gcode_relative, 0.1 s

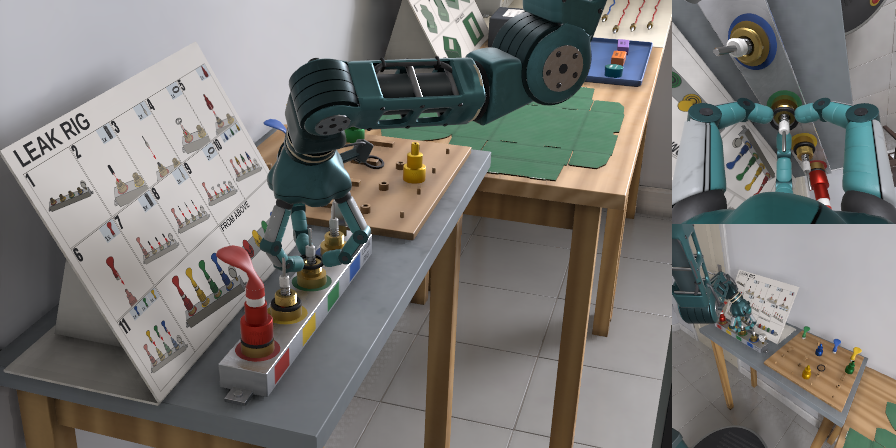R 421 114 44, 0 0 -100, -39 92 0, 29, tips 0 -23 136, 20 11 137, -20 11 137. Base. Camera 262 1167 605, 11 -90 -43, -99 -12 0

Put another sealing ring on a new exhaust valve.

G91 G1 X-0.2 Y0.3 Z-2.7 A0.0 B0.0 C0.0 S14.1
